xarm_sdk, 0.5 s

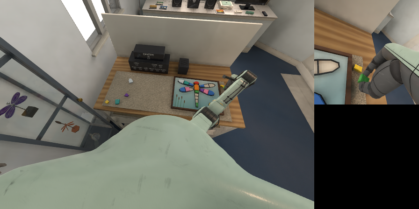R 674 -486 66, 0 0 -100, 88 -48 0, 6, tips 20 38 148, 21 74 150, 8 53 77, -14 50 68. Camera 94 6 746, 47 6 -88, 12 -99 0
arm.set_servo_cartesian([673.5, -485.8, 65.7, -179.9, -0.2, 61.4])
arm.set_gripper_position(46)
arm.move_thumb(19.7, 38.4, 148.3)
arm.move_index(21.3, 74.2, 149.8)
arm.move_middle(8.4, 53.1, 76.5)
arm.move_ring(-13.5, 50.4, 68.1)

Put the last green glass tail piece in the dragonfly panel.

arm.set_servo_cartesian([637.6, -402.4, 79.5, -180.0, 0.1, 37.7])
arm.set_gripper_position(0)
arm.move_thumb(20.6, 47.1, 146.3)
arm.move_index(22.8, 65.0, 147.8)
arm.move_middle(8.4, 53.5, 76.1)
arm.move_ring(-13.5, 52.2, 67.5)
